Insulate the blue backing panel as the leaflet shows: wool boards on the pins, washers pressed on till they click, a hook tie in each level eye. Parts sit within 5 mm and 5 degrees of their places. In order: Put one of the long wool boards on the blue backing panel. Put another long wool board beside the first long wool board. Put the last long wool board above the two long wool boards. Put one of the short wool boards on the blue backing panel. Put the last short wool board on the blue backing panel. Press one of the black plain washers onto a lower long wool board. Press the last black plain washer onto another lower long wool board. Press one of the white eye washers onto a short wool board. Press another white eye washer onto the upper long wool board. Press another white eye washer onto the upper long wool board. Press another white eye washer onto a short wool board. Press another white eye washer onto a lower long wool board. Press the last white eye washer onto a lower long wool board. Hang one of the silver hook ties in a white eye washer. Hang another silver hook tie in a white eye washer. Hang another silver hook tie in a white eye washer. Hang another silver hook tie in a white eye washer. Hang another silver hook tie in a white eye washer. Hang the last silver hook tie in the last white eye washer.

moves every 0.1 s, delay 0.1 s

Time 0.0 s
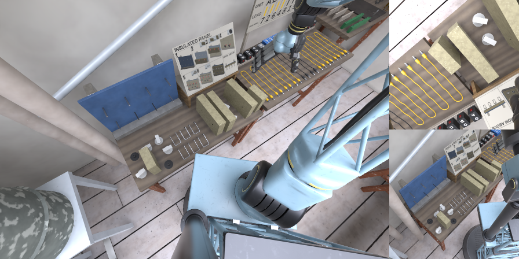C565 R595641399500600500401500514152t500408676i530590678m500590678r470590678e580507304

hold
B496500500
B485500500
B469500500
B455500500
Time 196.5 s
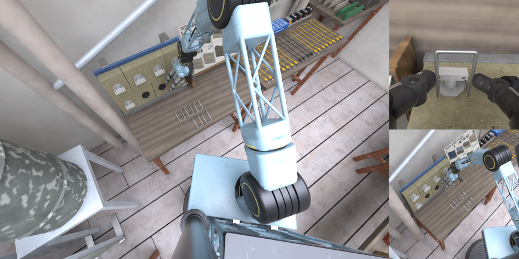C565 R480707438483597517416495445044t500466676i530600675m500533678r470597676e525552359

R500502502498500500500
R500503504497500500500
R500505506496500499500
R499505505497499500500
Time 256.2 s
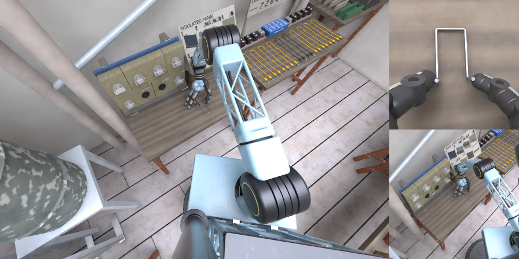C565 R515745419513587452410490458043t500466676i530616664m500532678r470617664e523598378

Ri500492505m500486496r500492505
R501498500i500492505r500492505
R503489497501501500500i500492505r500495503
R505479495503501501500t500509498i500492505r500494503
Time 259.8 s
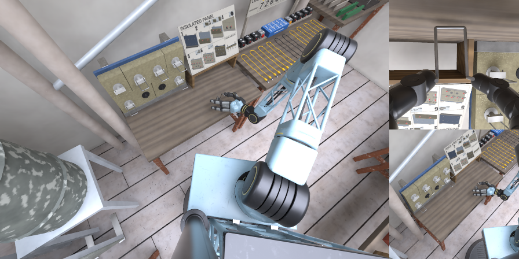C565 R550732421436530570425496433043t500465676i530596676m500532678r470596676e612597369

hold
R500502500501500501500
R501503499502500502500
R502504498503500503500
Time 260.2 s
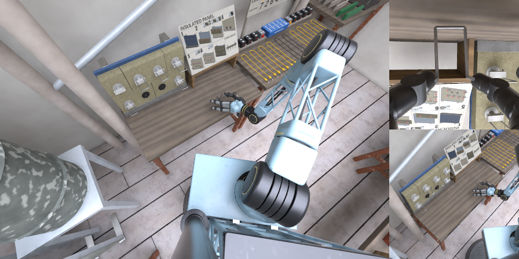C565 R550732421436530571425496434043t500465676i530596676m500532678r470596676e612597369

R502504498504500504500
R502505498504500504500
R502504499503500504500
R501504498503500504500
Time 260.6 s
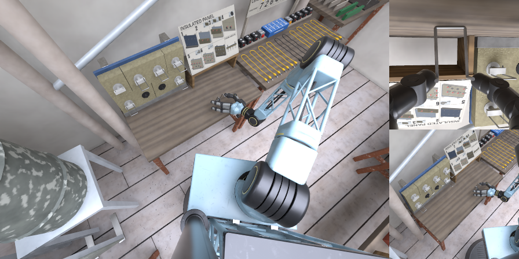C565 R551734420434523572426496433043t500465676i530596676m500532678r470596676e615604368

R501503498504500504500
R501504498504500504500
R502504499503500503500t500507498i500499500m500490497r500499500
R501503499t500502499m500496499e508509496
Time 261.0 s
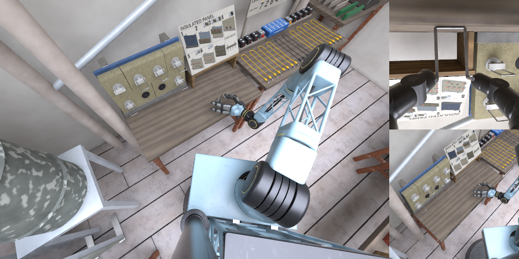C565 R551735420433516573426495433043t500465676i530596676m500532678r470596676e618610367

Rt500499500i500501500m500501500r500501500e504503498
Ri500501500r500501500
Rt500499500
Rt500499500m500501500
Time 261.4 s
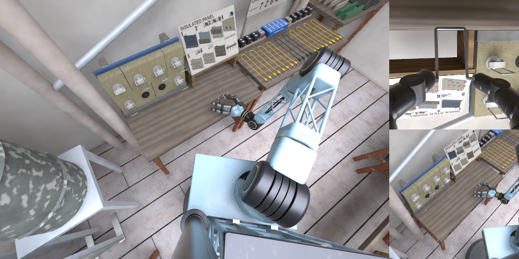C565 R551736419433515573426495433046t500464676i530597676m500534678r470597676e619612367

Rt500497500m500503500
Rt500494500i500509495m500506500r500509495
Rt500495500i500516491m500505500r500516491
Rt500497500i500520487m500503500r500517490
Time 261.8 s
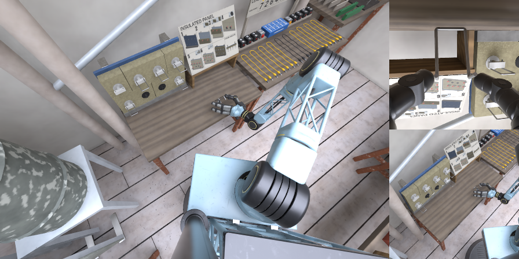C565 R552736419433515573426495433051t500462676i530597676m500536678r470598675e619612367

Ri500518487r500515490
Ri500512491r500511491
Ri500509493r500509492
Rr500507494
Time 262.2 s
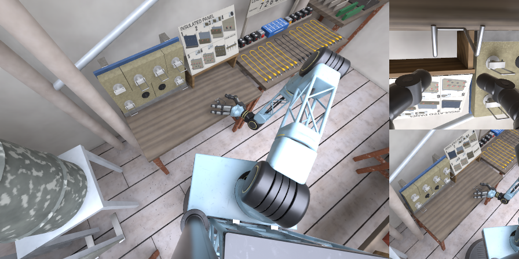C565 R552736419433515573426495433057t500459676i530620661m500539678r470617663e619612367

Ri500502498r500505496
hold
R501495498t500501500m500498500
R504488496499500501500t500504499i500500499m500493499r500498502
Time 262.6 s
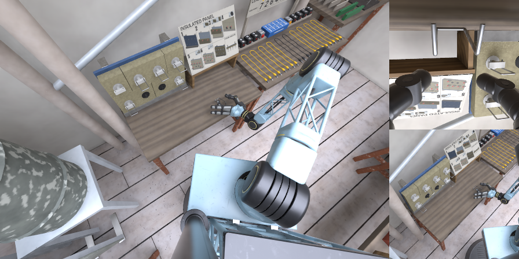C565 R552736419433515573426495433057t500459676i530623659m500539678r470625657e619612367

R505483495495501502500t500501500i500503497m500498500r500500499
R504485495490502503500i500505496
R502488497485503503500i500505496
R501492499482503504500i500504496r500505496
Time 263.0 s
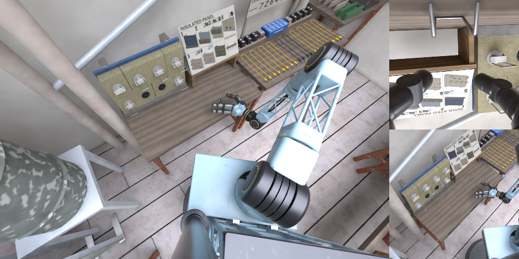C565 R553731418434518573425488435052t500461676i530621660m500536678r470622660e620605365

R500492500481504504500i500501499m500501500r500505496
R500493501481505504500i500501499
R499494502482506504500i500503497
R498496503482506504500
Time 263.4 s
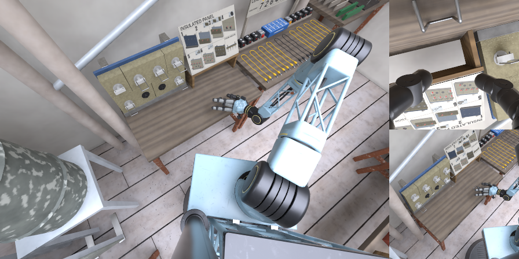C565 R553728417436532570423468445053t500460676i530623659m500537678r470624658e617592364

R497496503481506504500
R497496503481507503500
R497497503482508503500
R497498503482509503500
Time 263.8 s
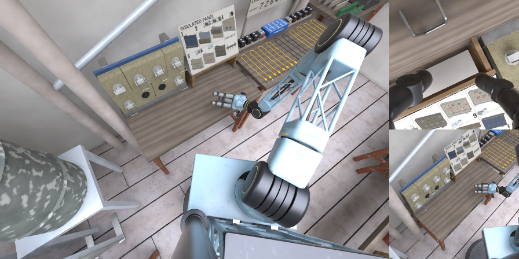C565 R553727419440546565421452462054t500460676i530622659m500537678r470625657e613581363

R498498503482509503500
R498497504483509502500e491479494
R497498503483510502500
R497499503483510501500
